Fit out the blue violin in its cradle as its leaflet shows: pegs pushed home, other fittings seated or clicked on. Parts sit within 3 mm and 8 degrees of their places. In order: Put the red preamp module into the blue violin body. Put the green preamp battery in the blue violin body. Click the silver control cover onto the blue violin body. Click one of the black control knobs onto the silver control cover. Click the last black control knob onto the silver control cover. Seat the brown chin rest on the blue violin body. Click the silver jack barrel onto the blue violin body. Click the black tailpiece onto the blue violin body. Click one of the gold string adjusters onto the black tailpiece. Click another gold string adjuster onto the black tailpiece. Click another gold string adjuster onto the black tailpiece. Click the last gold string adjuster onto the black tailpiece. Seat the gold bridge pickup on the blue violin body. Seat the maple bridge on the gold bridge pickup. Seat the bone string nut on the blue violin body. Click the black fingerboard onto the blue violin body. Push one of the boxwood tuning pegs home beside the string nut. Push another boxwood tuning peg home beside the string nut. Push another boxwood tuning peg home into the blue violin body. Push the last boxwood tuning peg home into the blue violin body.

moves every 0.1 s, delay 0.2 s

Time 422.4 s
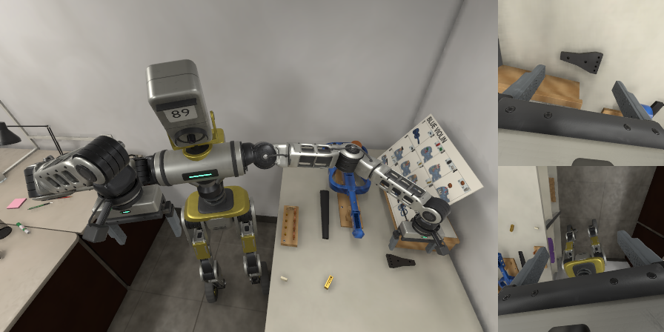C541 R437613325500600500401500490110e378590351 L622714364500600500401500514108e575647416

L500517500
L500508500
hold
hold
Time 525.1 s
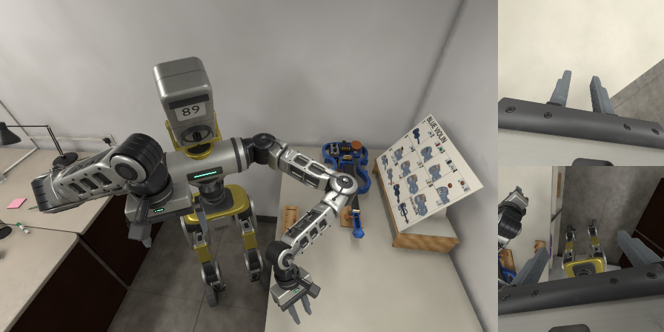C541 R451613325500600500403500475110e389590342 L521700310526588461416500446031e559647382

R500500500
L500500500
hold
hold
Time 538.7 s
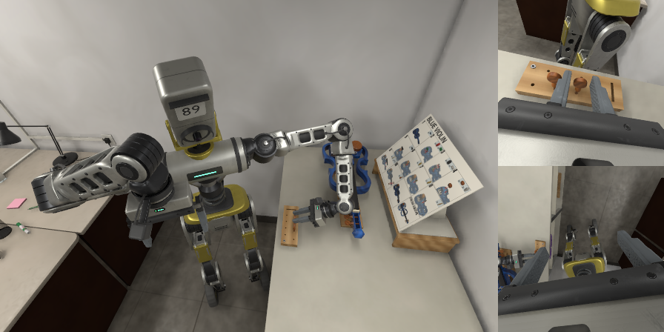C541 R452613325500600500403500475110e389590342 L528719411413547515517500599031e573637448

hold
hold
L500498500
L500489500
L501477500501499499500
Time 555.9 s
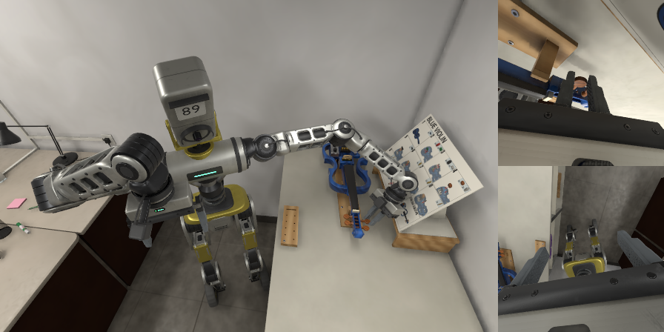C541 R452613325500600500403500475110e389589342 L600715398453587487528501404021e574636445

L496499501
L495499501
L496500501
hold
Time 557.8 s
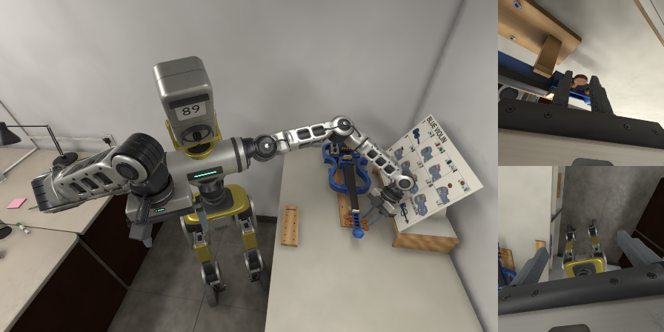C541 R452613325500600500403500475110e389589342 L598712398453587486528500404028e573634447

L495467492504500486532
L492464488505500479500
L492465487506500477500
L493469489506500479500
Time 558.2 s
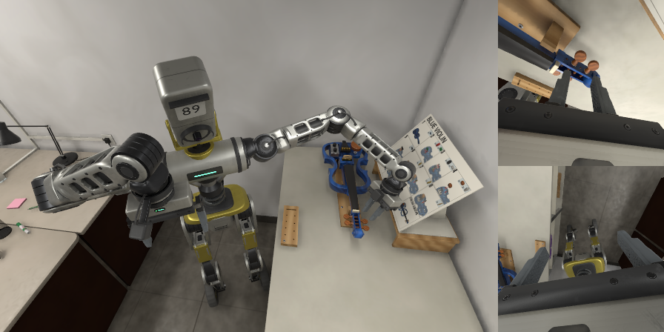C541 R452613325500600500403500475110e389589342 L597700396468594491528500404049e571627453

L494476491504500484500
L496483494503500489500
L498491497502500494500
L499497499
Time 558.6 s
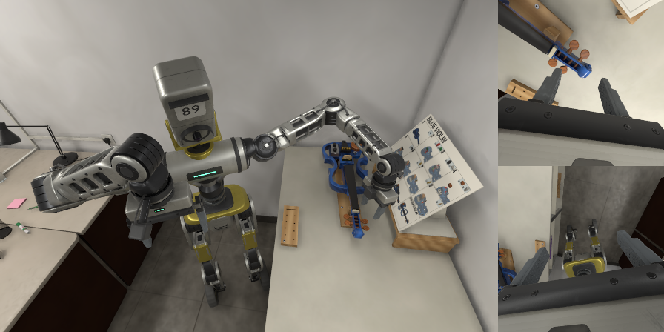C541 R452613325500600500403500475110e389589342 L594687391496600499528500404060e568621457

hold
hold
hold
hold
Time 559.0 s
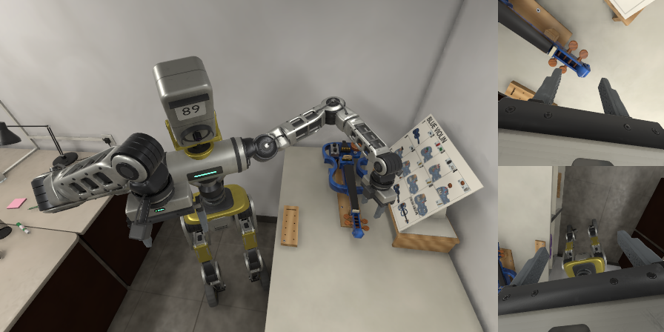C541 R452613325500600500403500475110e389589342 L594686391500600500528500404060e568620457

hold
hold
hold
hold
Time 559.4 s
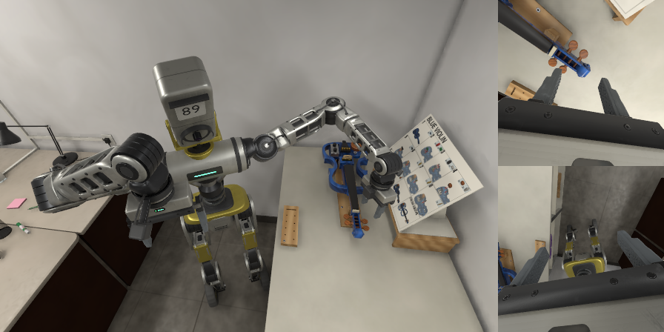C541 R452613325500600500403500475110e389589342 L594686391500600500528500404060e568620457

hold
hold
hold
hold
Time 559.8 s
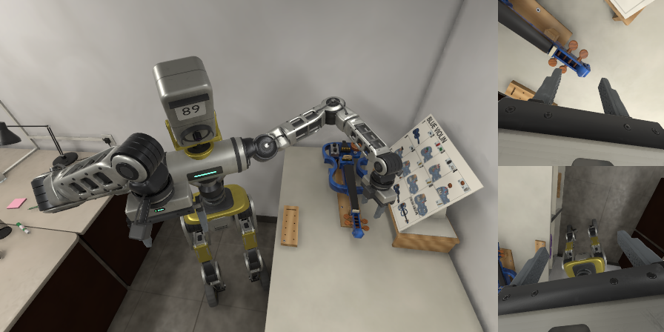C541 R452613325500600500403500475110e389589342 L594686391500600500528500404060e568620457

done
